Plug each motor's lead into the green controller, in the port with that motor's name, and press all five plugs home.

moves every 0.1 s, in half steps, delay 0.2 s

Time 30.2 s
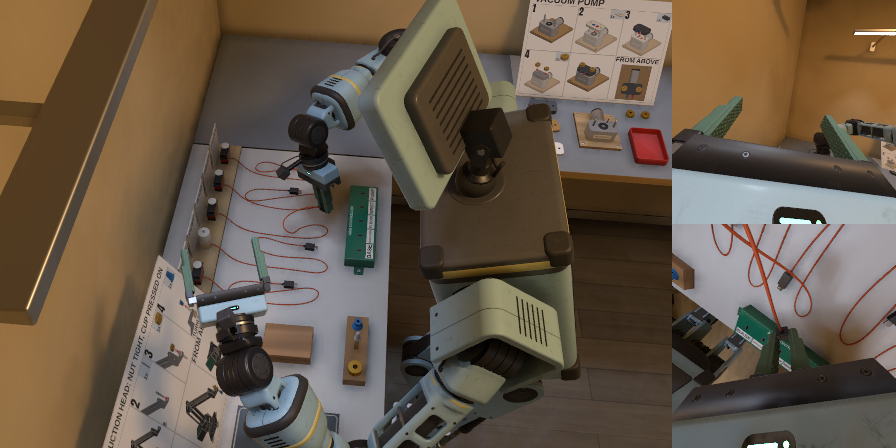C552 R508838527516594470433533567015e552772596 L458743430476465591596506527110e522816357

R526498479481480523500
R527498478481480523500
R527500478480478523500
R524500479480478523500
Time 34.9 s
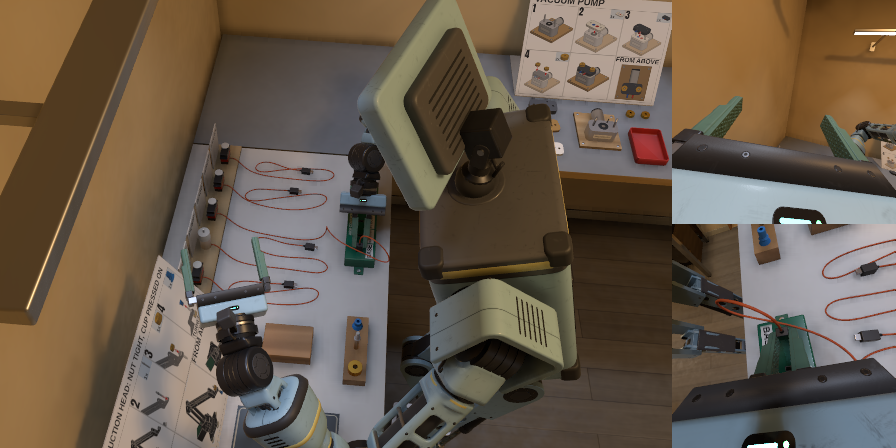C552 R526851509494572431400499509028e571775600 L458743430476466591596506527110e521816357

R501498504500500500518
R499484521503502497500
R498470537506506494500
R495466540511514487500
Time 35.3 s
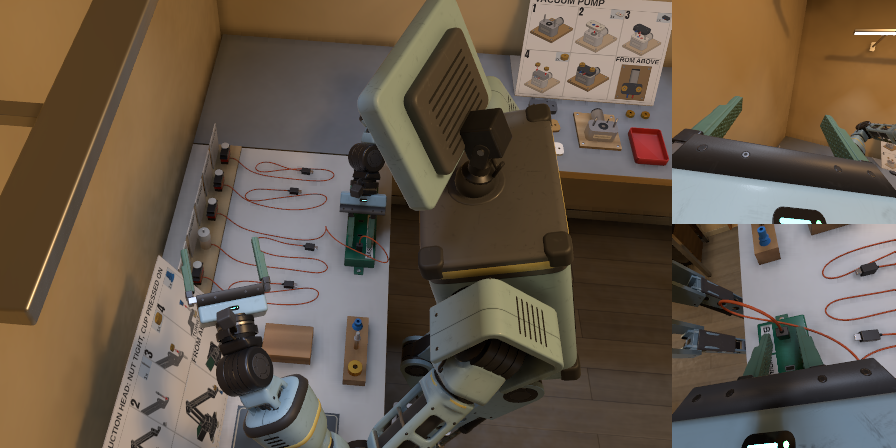C552 R526850511494573431400500509046e572773601 L458743430476466591596506527110e521816357

R493470538515518480500
R487472538519520477500
R483474537519522477500
R481478538519522477500
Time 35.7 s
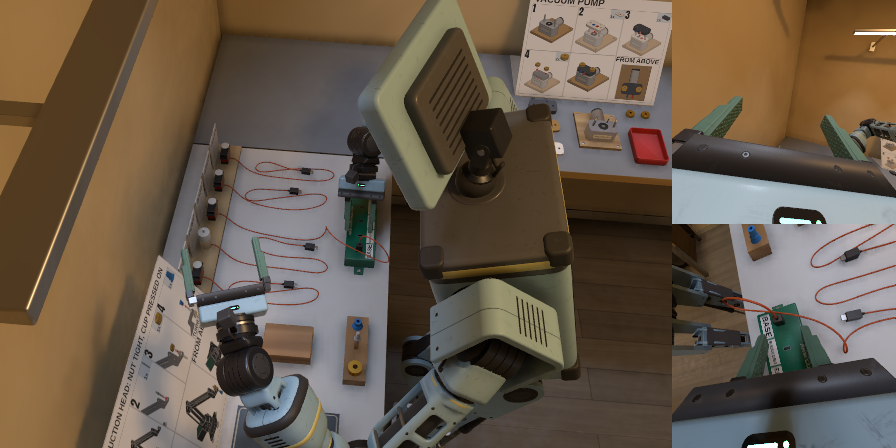C552 R525843520495580440403511523046e577768602 L458743430476465591596506527110e521816357

R478482539519520477500
R476484538519520477500
R476486538519522477500
R476488540519522477500
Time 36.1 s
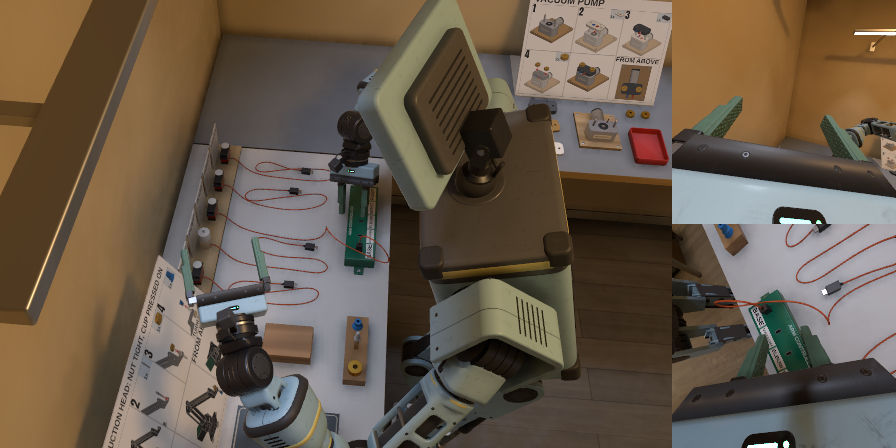C552 R520838528501588452412523541046e575766602 L458743431476466591596506527110e521816357

R476490540519522477500
R477490541519522477500
R477492541519520477500
R477494543519520477500
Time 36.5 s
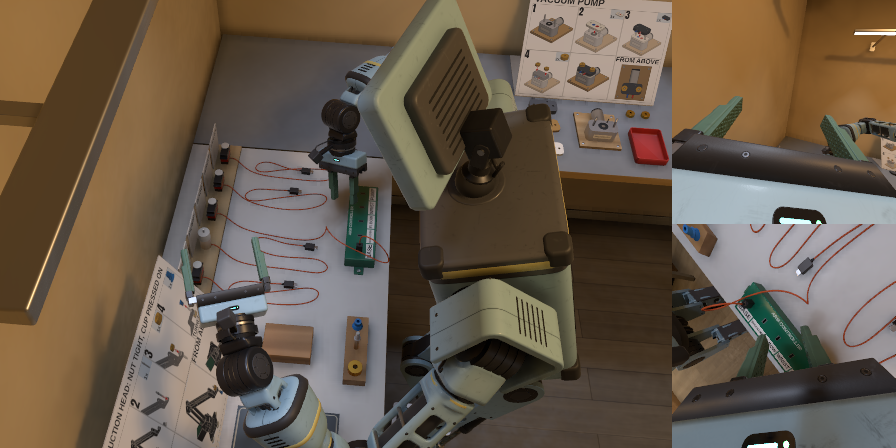C552 R515836536508592462424530557046e570767601 L458743431476466591596506527110e521816357

R475494542519522477500
R477496543519522477500
R477496541520520477500
R477496541520520477500e458502488
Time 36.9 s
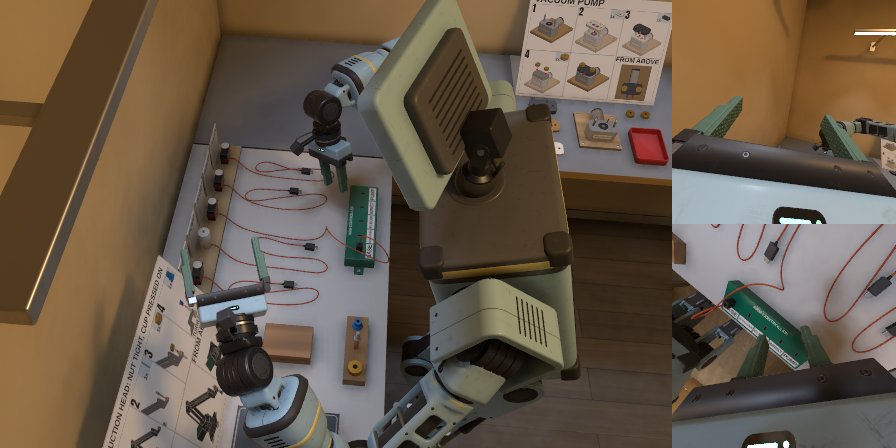C552 R511834545520594472440534573046e563769600 L458743430476466591596506527110e521816357

R477498543519522477500e460498488
R477500543519522477500
R477500543519522477500
R477502543519522477500
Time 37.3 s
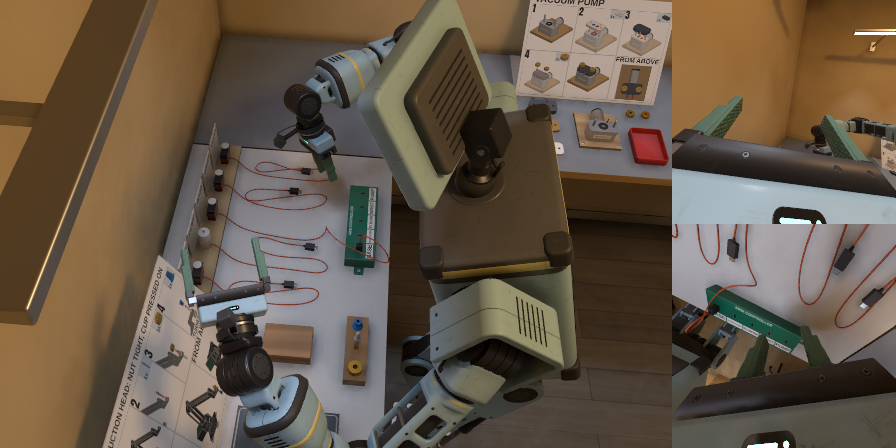C552 R506833555532593481459532586046e555769597 L458744430476466591596506527110e521816357

R479504543519520477500
R477506543520520477500
R477506543520522477500
R477510541519522477500
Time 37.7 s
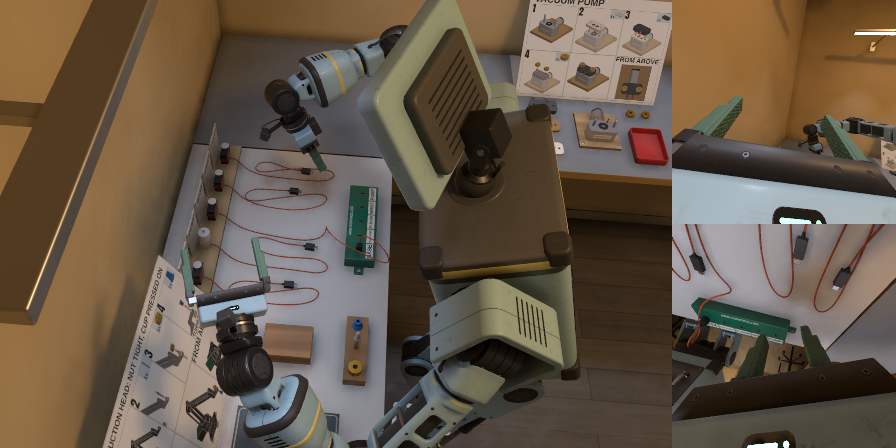C552 R501834564546588487479525595046e546771593 L458743431476466591596506527110e521816357

R477514541519520477500
R480520540520520477500
R481528536520520477500e448510461
R485536526519520477500e445512456
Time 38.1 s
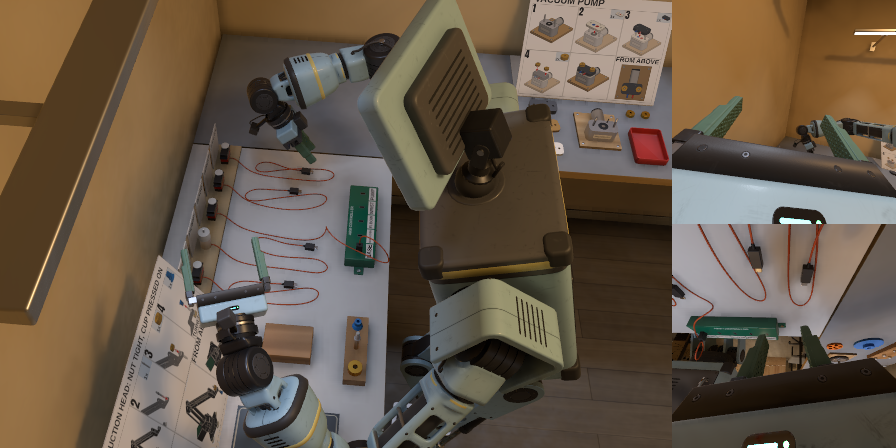C552 R496836575561579491502511599046e536774587 L458743431476466591596506527110e521816357

R487536519517520481500e450520455
R494526511510512489500
hold
hold
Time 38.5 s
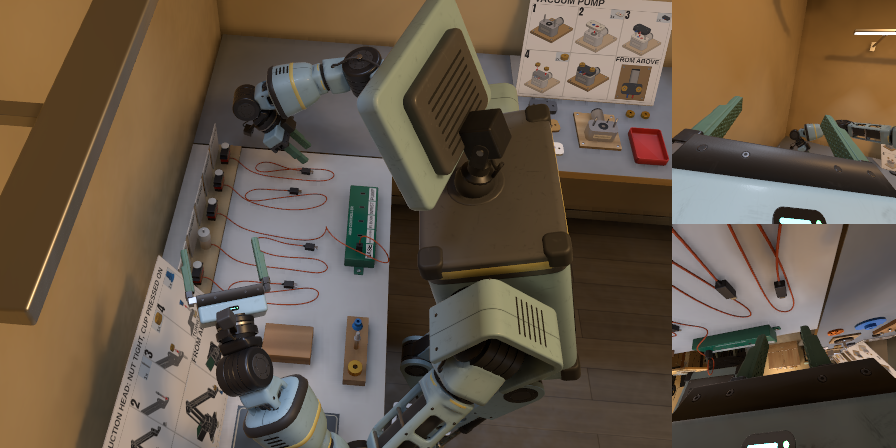C552 R493843579570571490515499599046e526777579 L458744430476466591596506527110e521816357

hold
R502526501502500501478
R502550501
R502556501
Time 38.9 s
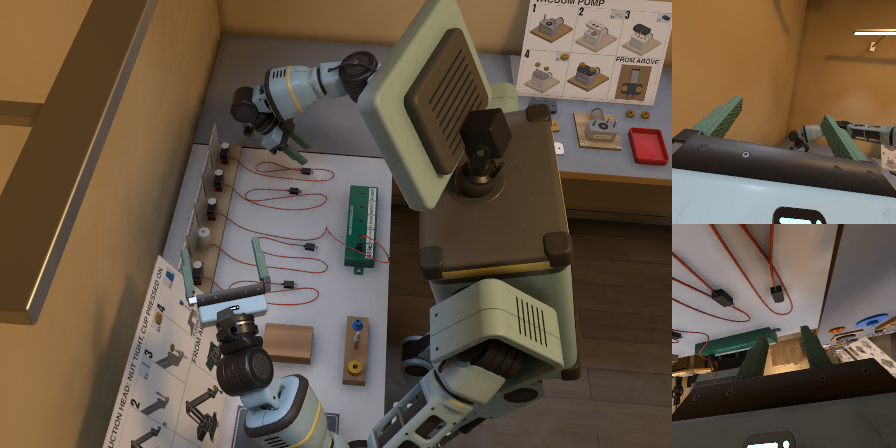C552 R493843579570571490516498599046e526778578 L458743430476466591596506527110e521816357

R500546500500502500500
R501536498
R500526500
R500518500
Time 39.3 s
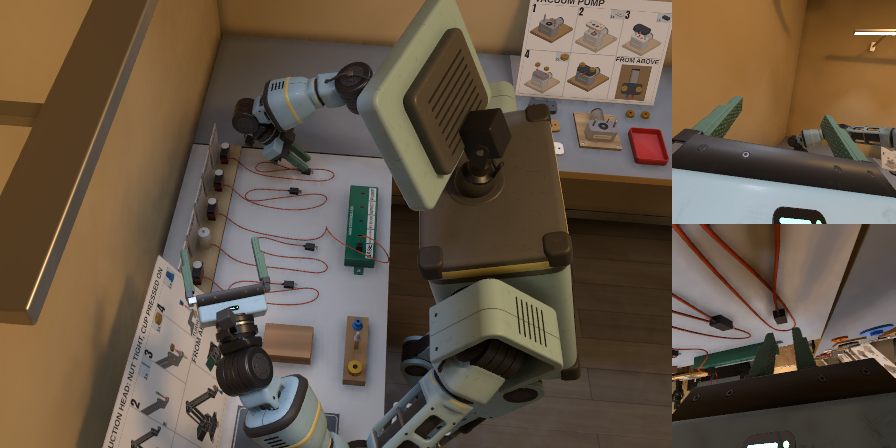C552 R493855579570570490517498599024e524784574 L458743431476466591596506527110e521816357

R500514500
hold
hold
R500500500500500500476
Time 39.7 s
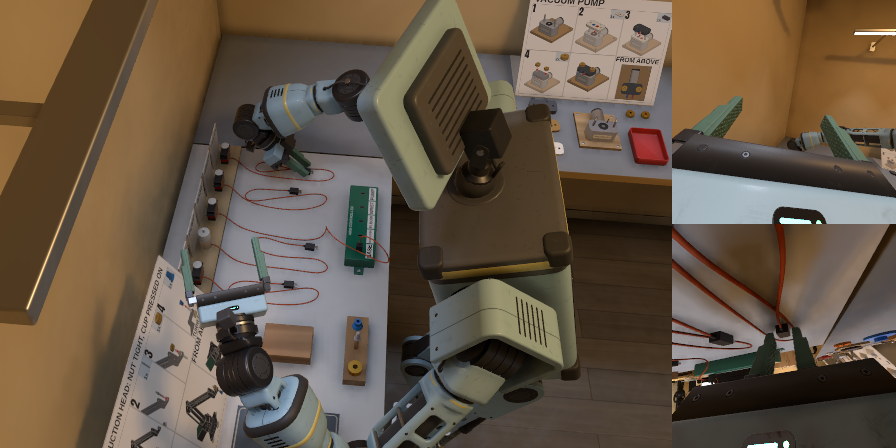C552 R493858579570571490516498599024e523786572 L458743431476466591596506527110e521816357

hold
hold
hold
hold
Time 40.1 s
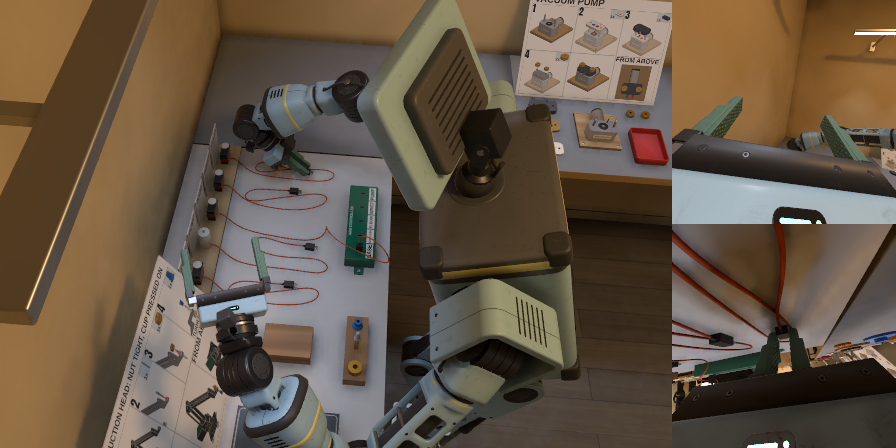C552 R493858579570571490516498599015e523786572 L458743430476466591596506527110e521816357

hold
R499482496
R498464489
R495452477
R496454469e505470516
